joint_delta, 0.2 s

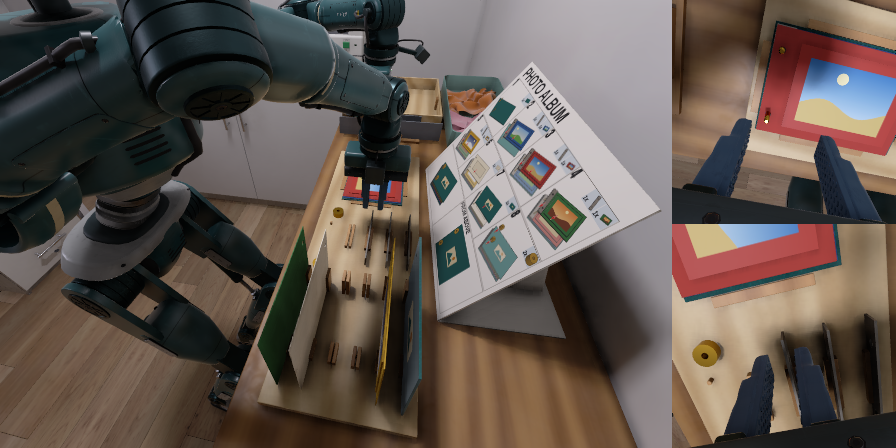R joints 115 -8 -126 77 -52 62 -23, 450 76 914, 0 0 -100, 100 1 0, 18. L joints 89 63 -78 109 -87 100 -133, 426 294 984, 0 0 -100, 1 -100 0, 51. Torso joints 361. Base. Camera 476 -388 1316, -15 69 -71, 98 20 -2

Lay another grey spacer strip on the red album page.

R500499498501499497503500 B500500500
